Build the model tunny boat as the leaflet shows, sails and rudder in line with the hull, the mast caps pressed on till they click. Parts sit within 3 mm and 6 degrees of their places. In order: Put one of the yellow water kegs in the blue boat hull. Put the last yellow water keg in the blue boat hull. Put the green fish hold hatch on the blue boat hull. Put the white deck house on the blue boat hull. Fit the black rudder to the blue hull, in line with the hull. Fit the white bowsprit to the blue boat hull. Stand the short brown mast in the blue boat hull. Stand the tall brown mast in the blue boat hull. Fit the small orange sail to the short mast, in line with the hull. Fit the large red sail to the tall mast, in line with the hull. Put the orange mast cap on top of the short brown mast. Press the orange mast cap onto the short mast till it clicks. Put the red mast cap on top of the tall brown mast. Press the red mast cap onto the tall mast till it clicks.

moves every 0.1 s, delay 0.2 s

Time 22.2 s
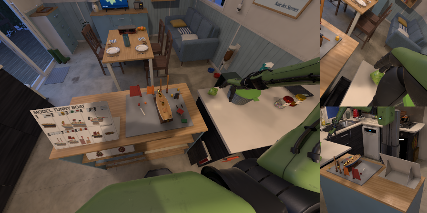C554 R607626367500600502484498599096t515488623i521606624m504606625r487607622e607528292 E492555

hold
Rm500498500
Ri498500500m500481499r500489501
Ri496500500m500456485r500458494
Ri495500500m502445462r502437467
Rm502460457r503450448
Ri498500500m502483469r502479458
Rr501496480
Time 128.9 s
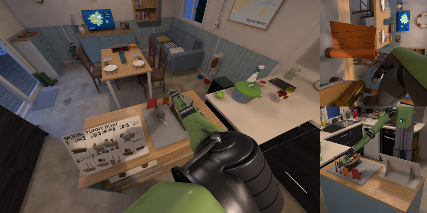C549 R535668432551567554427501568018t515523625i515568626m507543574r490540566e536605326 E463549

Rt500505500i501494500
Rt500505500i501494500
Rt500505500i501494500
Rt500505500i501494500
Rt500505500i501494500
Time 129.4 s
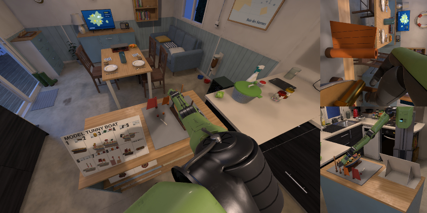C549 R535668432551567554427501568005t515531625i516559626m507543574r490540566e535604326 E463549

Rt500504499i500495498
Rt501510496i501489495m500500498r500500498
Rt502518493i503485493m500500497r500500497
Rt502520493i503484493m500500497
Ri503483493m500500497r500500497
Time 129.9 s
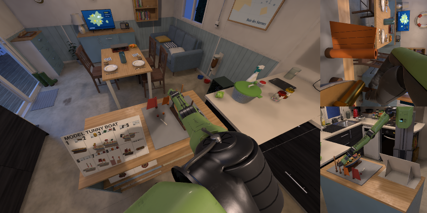C549 R535668432551567554427501568001t515533625i516553626m507543574r490540565e536604326 E463549

Rm500500497r500500497
Ri502481492m500500497
Rm500500497r500500497
hold
Rt504518494i503482493m500500497r500501497
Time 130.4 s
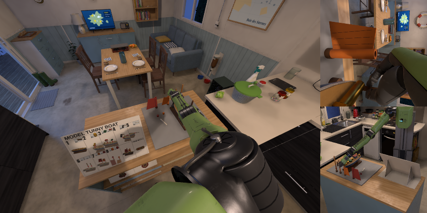C549 R535668432551567554427500568000t515535624i519554626m507544568r490540561e536604326 E463549

R500499500
R500496500
R500492501500501500500m500501498r500501499
R500489501
R500486500500501501500
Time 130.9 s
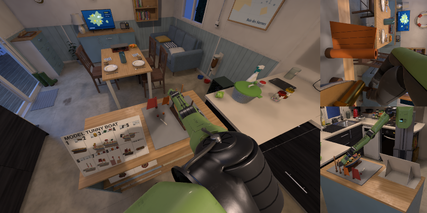C549 R535668432551567554427501568000t514535624i516554626m507544565r490541557e536605325 E463549

R503484498502503503500
R506481497504505507500
R507480495505506512500
R506480493507506515500
R503481490507505516500t505516494i503484493r500501499
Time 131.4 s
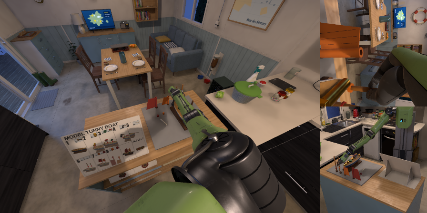C549 R536660431550568553430495572000t514535624i516554626m507545563r490542556e542608321 E463549

R499483487505504517500t504511497i501489496
R495488481503504518500t504513496i501487495
R493493476502503518500t504511497i501489496
R491500471500502518500t500509497i502491496
R490505468498503518500t500511496i502489495
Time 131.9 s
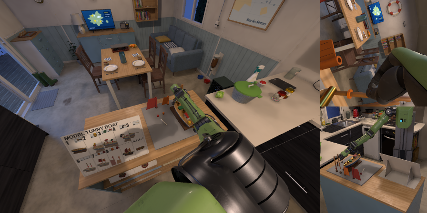C549 R536652425535575556442470576000t516539623i517550625m507545563r490543556e556612313 E463549

R502499507500500496500i502488495
R506496521502498488500
Rt501511496
hold
R501498500
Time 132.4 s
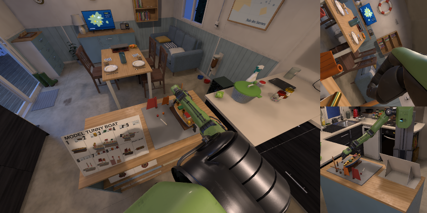C549 R534650422528577557447463576000t516539623i518549625m507545563r490543555e560613311 E463549

R499497498500501501500t501510496i501490495
R490495496498502503500t500501499i500500499m500500503r500499503
R479492493497504507500t499487501i498517501m500498507r500497508
R467487489495505510500t499480501i498523501m500500508r500499507
R461482484494507513500i498522501m500500504r500499506
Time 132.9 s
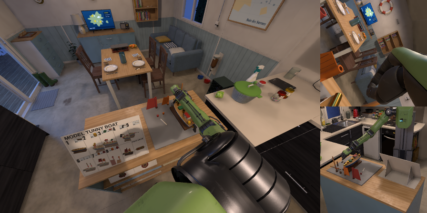C549 R533650421527579556448464577000t516539623i517550624m507545564r490543556e560613310 E463549

R459477480494508515500m500500502r500499504
R461474476494508515500t500496500m499500503r500499503
R462473474493508515500
R465472472493509515500
R468473470493509515500m500500501
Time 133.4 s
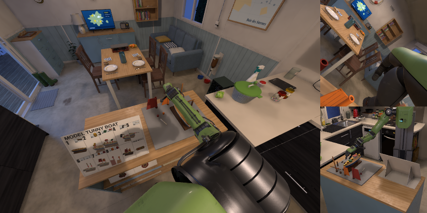C549 R514641412514588545466462586025t515519624i515575625m506544572r490540566e554616309 E463549

R472473467493509514500
R474473464493509514500
R477472462492509514500
R480471460492510514500
R482471460492510514500
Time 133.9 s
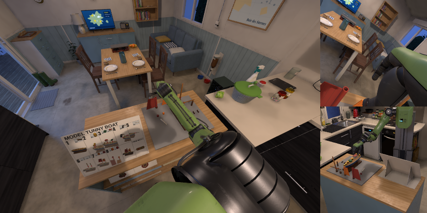C549 R498627395496594533491467594026t515518624i515575626m506544574r490540566e548619308 E463549

R486474459493509513500
R489478461493508511500
R494484469494506508500
R496490480496504506500
R498496492498502503500
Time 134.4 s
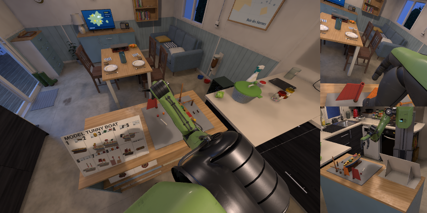C549 R490613374478595524514479597026t515518624i515575626m506544574r490540566e541622306 E463549

R499499498
hold
hold
hold
hold
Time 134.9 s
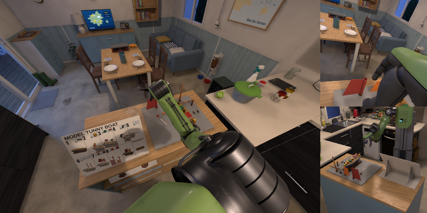C549 R488610369474594521519483597026t515518624i515575626m506544574r490540566e539622306 E463549

B500500503
B500500509
B500500518
B500500527
R498500500 B500500535
B500500543
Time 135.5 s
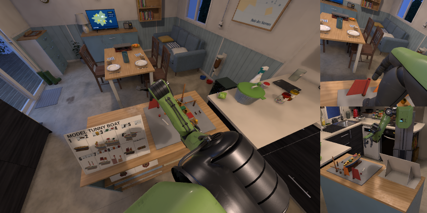C549 R488610369474594521518483597026t515518624i515575626m506544574r490540566e539622306 E463549

B500500550
B500500557
B500500563
R499499500 B500500569
B500500574
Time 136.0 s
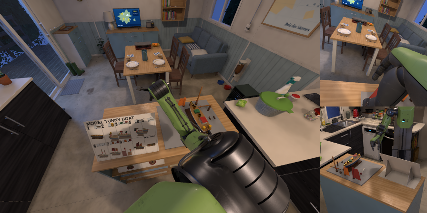C549 R488610369474594521518483597026t515518624i515575626m506544574r490540566e540622305 E463549

B500500578
R499500499 B500500582
B500500585
R499500499 B500500587
B500500587
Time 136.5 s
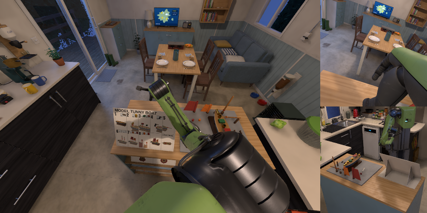C549 R488610369474594521518483597026t515518624i515575626m506544574r490540566e541622305 E463549

B500500587
B500500586
B500500585
B500500583
B500500578
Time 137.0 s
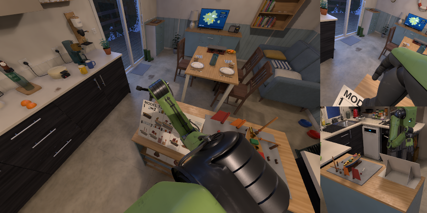C549 R488610369474594521518484597026t515518624i515575626m506544574r490540566e540622305 E463549

B500500574
B500500569
B500500564
B500500557
B500500550
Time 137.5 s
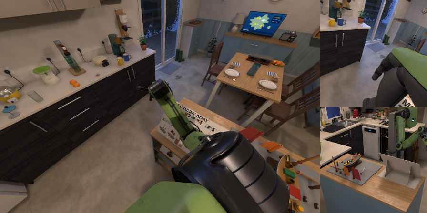C549 R488610369474594521518483597026t515518624i515575626m506544574r490540566e540622305 E463549

R501500500 B500500543
B500500535
B500500526
B500500517
R501500499 B500500509
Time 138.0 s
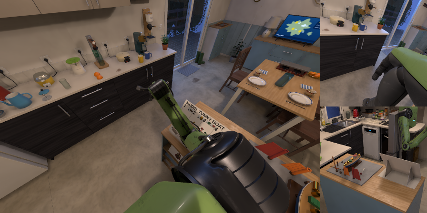C549 R488610369474594521518483597026t515518624i515575626m506544574r490540566e539622306 E463549

B497500503
B489500500
B477500499
B466500499
B456500500
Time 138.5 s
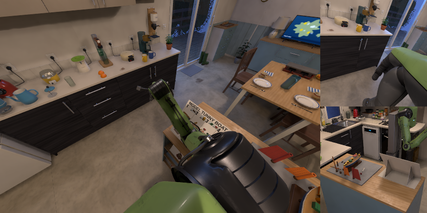C549 R489611369474594521518484597026t515518624i515575626m506544574r490540566e539622306 E463549

B447500500
B439500500
B434500499
R501499499 B431500499
B431500500
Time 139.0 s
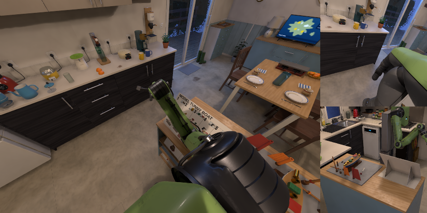C549 R489610369474594521518483597026t515518624i515575626m506544574r490540566e537622308 E463549

B432500500
B434500500
B439500500
B446500500
B456500500
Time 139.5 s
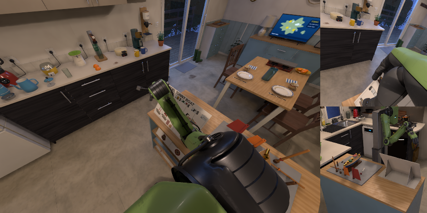C549 R488610369474594521518483597026t515518624i515575626m506544574r490540566e536622309 E463549

B466500500
B477500500
B488500499
B497500493
B500500480
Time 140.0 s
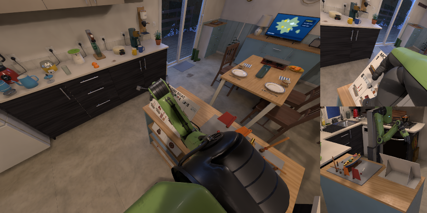C549 R488610369474594522518483597026t515518624i515575626m506544574r490540566e537622307 E463549

B501500462
R502500500 B500500446
B500500435
R503499499500500500500 B500500431
B500500433
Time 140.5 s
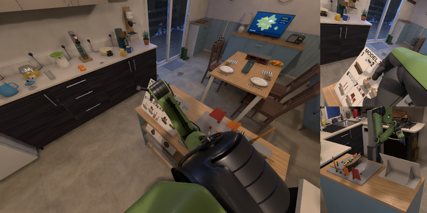C549 R489610369474594521519483597026t515518624i515575626m506544574r490540566e537622307 E463549

B500500441
B500500453
R499500499 B500500471
hold
R498500500
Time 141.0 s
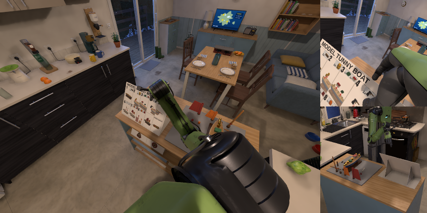C549 R489610369474594521519483597026t515518624i515575626m506544574r490540566e537622306 E463549

hold
hold
hold
hold
E496500
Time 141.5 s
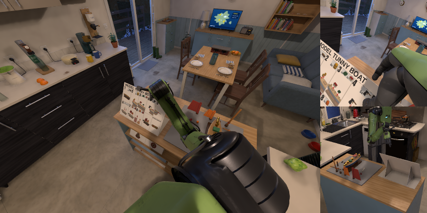C549 R488610369474594521518483597026t515518624i515575626m506544574r490540566e539622306 E463549

E476501
E445501
E410501
E384501
E375501
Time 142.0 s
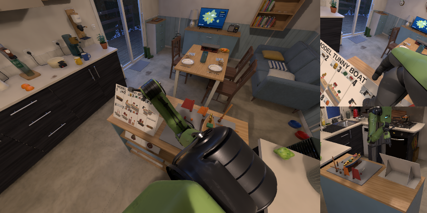C549 R472610367472594518507483598026t515518624i515575626m506544574r490540566e529622310 E456549

E385501
E413501
hold
hold
hold
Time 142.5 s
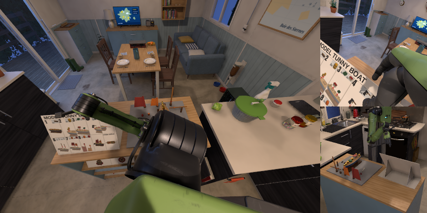C549 R402610330467594500452483586026t515518624i515575626m506544574r490540566e481622313 E424549

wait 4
Ri499501500
Rt500495501i499507501
Rt500484502i499518501
Rt500475500i500525499
Rt501476498i501522497
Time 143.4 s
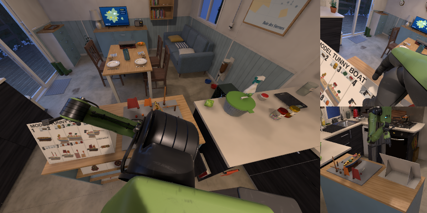C549 R397610325467594498448483584029t515517624i515577626m506544574r490540566e477622312 E421549

hold
Rt500493498
hold
hold
R507504505500503500500t500511502i500494502
